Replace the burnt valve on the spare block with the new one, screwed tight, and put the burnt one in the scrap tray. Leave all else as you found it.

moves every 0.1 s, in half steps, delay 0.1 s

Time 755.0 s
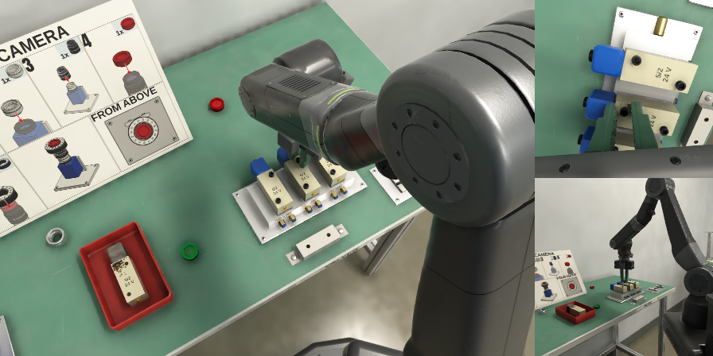C562 R514674355500600500580500441016e534552289

R502498496500384500500
R501498498500384500500
R500498500500384500500
R501498498500384500500
R501498498500384500500
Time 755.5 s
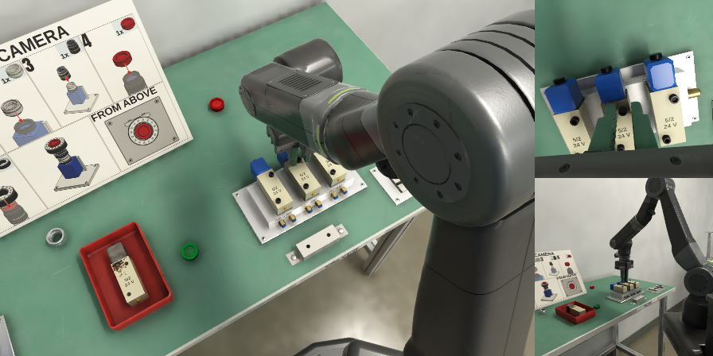C562 R514674355500600500589500546016e534552289

R501498498500384500500
R503500499500384500500
R504500497500384500500
R501498498500384500500
R501498498502384501500
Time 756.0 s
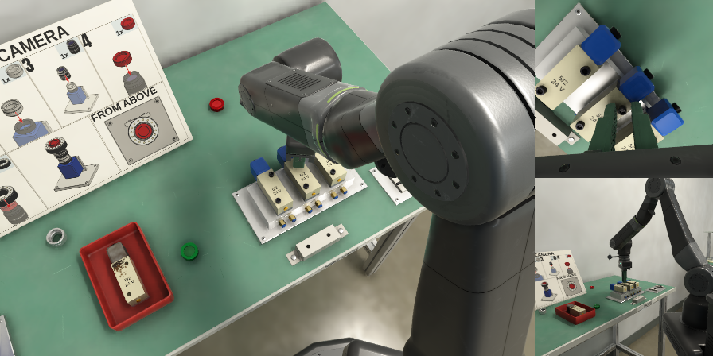C562 R514674355500600499498501600016e534553290

R501498498502384501500
R504498497500384500500
R501498498500384500500
R501498498500384500500
R501498498500384500500
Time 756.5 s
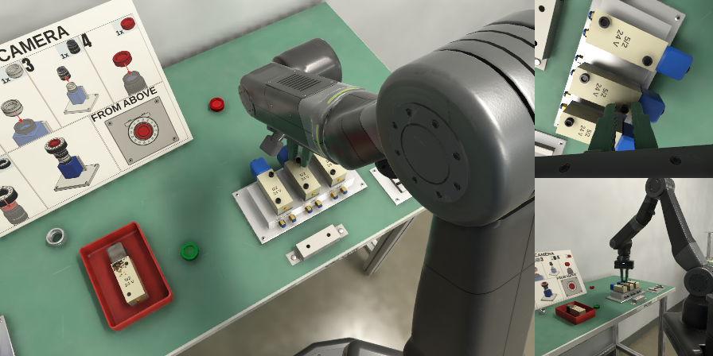C562 R514674355500600500410500543016e534553289

R501498498502392501484
R501498498502436501500
R501498498500490500500
R501500498500548500500
R501500498500594500500
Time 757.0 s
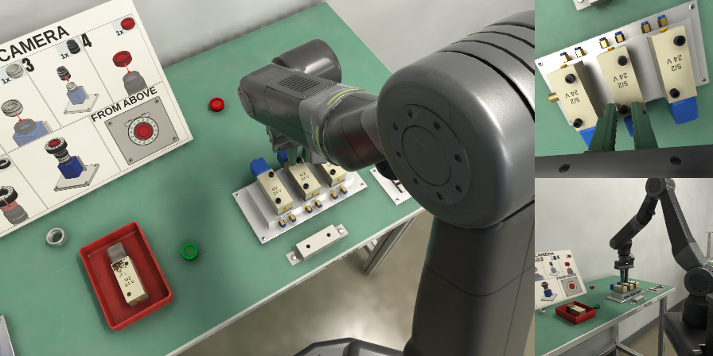C562 R514674355500600500403500474015e534552289

R501500498500614500500
R501500498500616500500
R501500498500616500500
R501500498500616500500
R501500498500616500500
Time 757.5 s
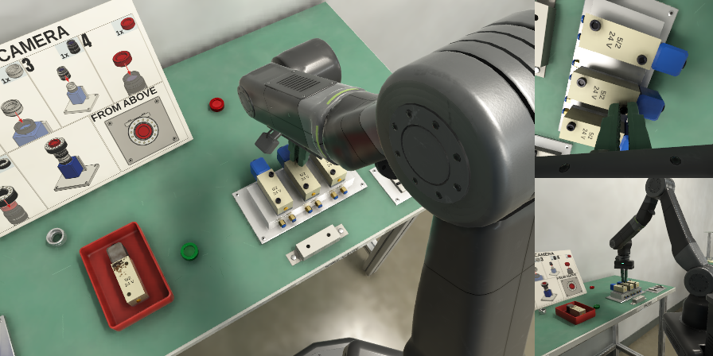C562 R514674354500600500427500568008e534552289

R500500500500616500500
R500500500500616500500
R500500500502616501500
R499500502502616501500
R501500503500616500500
